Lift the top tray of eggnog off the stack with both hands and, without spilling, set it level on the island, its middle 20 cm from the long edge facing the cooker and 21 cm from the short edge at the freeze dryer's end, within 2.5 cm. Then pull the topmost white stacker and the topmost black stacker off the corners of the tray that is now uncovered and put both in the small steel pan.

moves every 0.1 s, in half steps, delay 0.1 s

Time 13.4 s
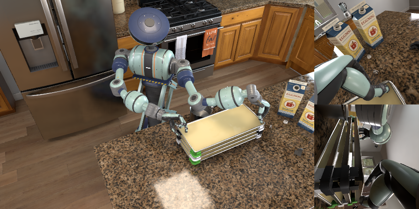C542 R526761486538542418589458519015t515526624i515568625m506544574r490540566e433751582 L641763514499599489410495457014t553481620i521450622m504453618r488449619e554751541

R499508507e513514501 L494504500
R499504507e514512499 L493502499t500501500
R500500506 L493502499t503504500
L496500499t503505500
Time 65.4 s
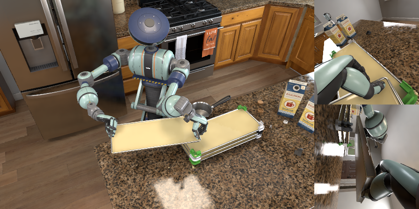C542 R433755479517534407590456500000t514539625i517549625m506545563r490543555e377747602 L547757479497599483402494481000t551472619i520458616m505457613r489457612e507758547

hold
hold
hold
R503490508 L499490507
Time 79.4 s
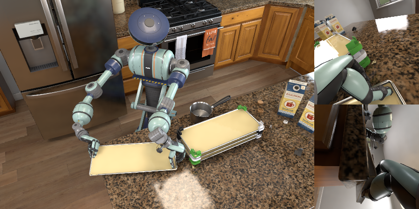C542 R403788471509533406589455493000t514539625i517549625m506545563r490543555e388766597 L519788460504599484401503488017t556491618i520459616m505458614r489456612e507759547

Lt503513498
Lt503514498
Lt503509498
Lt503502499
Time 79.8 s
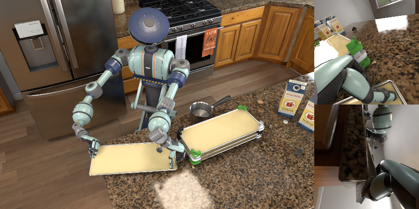C542 R403788471509533406589455493000t514539625i517549625m506545563r490543555e388766597 L519788460504599484401503489030t557504618i520459616m505458614r489456612e507759547

Lt501495500
Lt495491501
Lt489489503
Lt488489503
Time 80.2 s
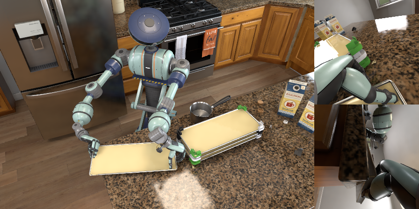C542 R403788471509533406589455493000t514539625i517549625m506545563r490543555e387766597 L519788460504599484401503489024t555498619i520459616m505458614r489456612e507759547

Lt494494501
Lt497498501
Lt498499502
Lt499495502
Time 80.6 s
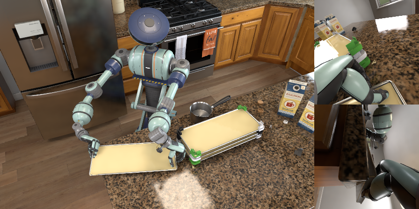C542 R403788471509533406589455493000t514539625i517549625m506545563r490543555e388766597 L519788460504599484401502488017t547491621i520459616m505458614r489456612e507759546

Lt498494502
Lt498496502
Lt498501501
Lt498507501
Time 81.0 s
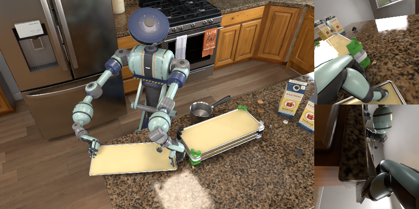C542 R403788471509533406589455493000t514539625i517549625m506545563r490543555e388766597 L519787460504599484401502488015t547488623i520459616m505458614r489456612e507759546

Lt498515499
Lt498518498
Lt498516498
Lt499508499
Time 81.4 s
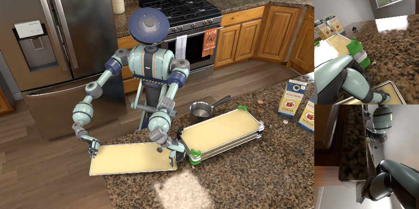C542 R403788471509533406589455493000t514539625i517549625m506545563r490543555e387766597 L519788460504599484401502488029t546502622i520459616m505458614r489456612e507759546

Lt501500499
Lt501495500
Lt500495500
hold
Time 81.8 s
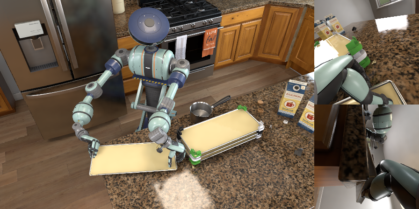C542 R403788471509533406589455493000t514539625i517549625m506545563r490543555e387766597 L519788460504599484401502488030t547504621i520459616m505458614r489456612e507759546

Lt500498500
hold
L506496514t500498500
L507492517t501497500
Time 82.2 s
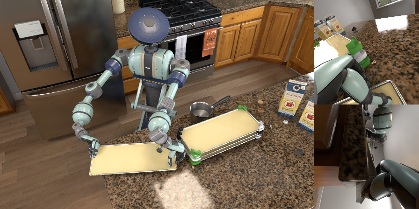C542 R403788471509533406589455493000t514539625i517549625m506545563r490543555e387766597 L519788460504599484401502488029t547502620i520459616m505458614r489456612e507759546

L507486519
R506492514 L505482518
L505476515
R509494514 L505472512
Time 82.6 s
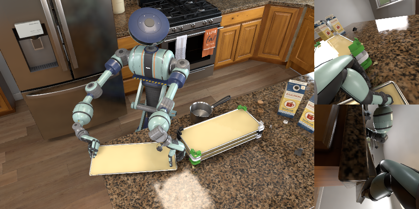C542 R403788471509533406589455493000t514539625i517549625m506545563r490543555e387766597 L519785461504599484401502488026t548500621i520459616m505458614r489456612e507759547

L505472512
R512494514 L504472514
R515494513 L502474513
R515496513 L502476513
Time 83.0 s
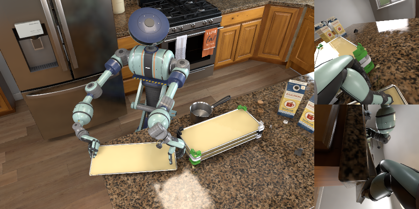C542 R403788471509533406589455493000t514539625i517549625m506545563r490543555e387766598 L519779461504599484401503488026t548499621i520459616m505458614r489456612e507755546

R516496512 L504478514
R516496512500502500500 L504480514
R516496512 L504484514
R516496512 L504490514
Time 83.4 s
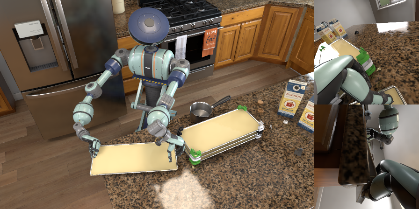C542 R405788471508533406589455492000t513539625i517549625m506545563r490543555e386767598 L518775461505599484401503488026t548499621i520459616m505458614r489456612e507752546

R516496512 L506492514
R515496511
R515496511
R515496511
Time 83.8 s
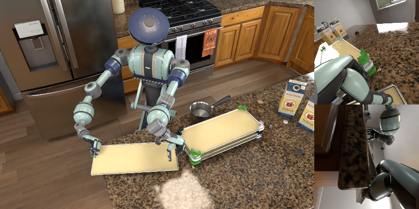C542 R406788471508533406589455492000t513539625i517549625m506545563r490543555e386767599 L518774461504599484401503488026t548499621i520459616m505458614r489456612e507751546

hold
R512496511
hold
R510496509
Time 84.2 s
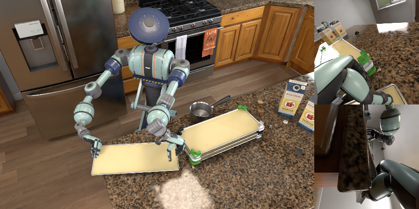C542 R406788471508533406589455492000t513539625i517549625m506545563r490543555e386767599 L518774461504599484401503488026t548499621i520459616m505458614r489456612e507751546

hold
hold
hold
hold
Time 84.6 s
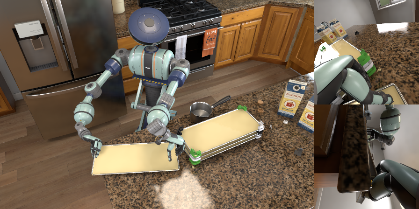C542 R406788471508533406589455492000t513539625i517549625m506545563r490543555e386767599 L518774461504599484401503488026t548499621i520459616m505458614r489456612e507751546

hold
hold
hold
hold
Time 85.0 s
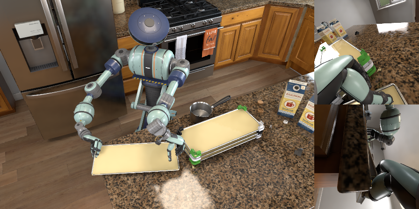C542 R406788471508533406589455492000t513539625i517549625m506545563r490543555e386767599 L518774461504599484401503488026t548499621i520459616m505458614r489456612e507751546

R510494509
R512496508
R513496506 L509500514
R513494506
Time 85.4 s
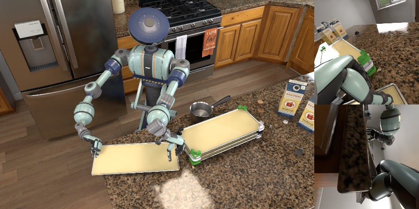C542 R407788471508533406589455492000t513539625i517549625m506545563r490543555e386767598 L518774461504599484401503488026t548499621i520459616m505458614r489456612e507751546

R515494508
R515496508
R515496508
hold
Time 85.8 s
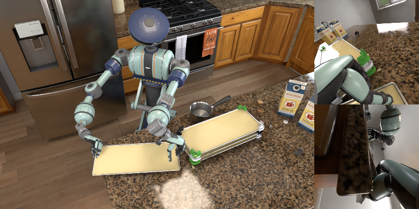C542 R408788470508533406589455492000t513539625i517549625m506545563r490543555e387767598 L518774461504599484401503488026t548499621i520459616m505458614r489456612e507751546

R512494508
R512494508
hold
hold
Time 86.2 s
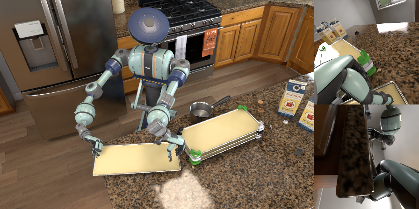C542 R408788470508533406589455492000t513539625i517549625m506545563r490543555e388767598 L518774461504599484401503488026t548499621i520459616m505458614r489456612e507751546

hold
R508496510t505527488i505477488m500500501r500500501
R505494510t503510495i501494496m500499505r500498505
Rt502491499i498515501m500499509r500499507
